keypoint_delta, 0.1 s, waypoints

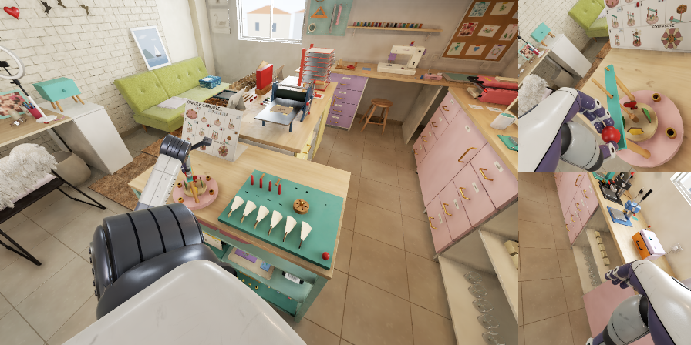R 446 296 104, 0 100 0, 93 0 38, 96, tips 15 -12 123, 21 106 124, 4 106 125, -13 107 122, -28 104 102. L -288 505 560, 0 100 6, 57 5 -82, 17, tips 15 -31 124, 24 -64 126, 6 -63 124, -10 -43 56, -22 -42 51. Head 51 42. Camera 718, 0 67 74, 100 0 0

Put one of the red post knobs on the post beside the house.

R500500500 L499505500491499512507500488t501488496i499508498m500505498r501500500l501501501 E495500
